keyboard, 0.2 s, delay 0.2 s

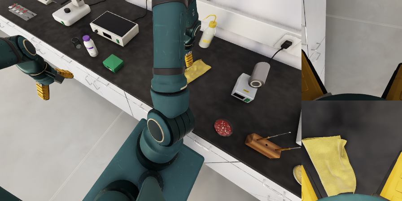R 174 567 541, 0 100 0, -58 0 81, 87. L -386 469 296, 0 100 0, -55 0 -83, 87. Camera 673, 0 90 44, 100 0 0

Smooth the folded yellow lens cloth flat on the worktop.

R> d18 f35 s16 k4 l3 x27
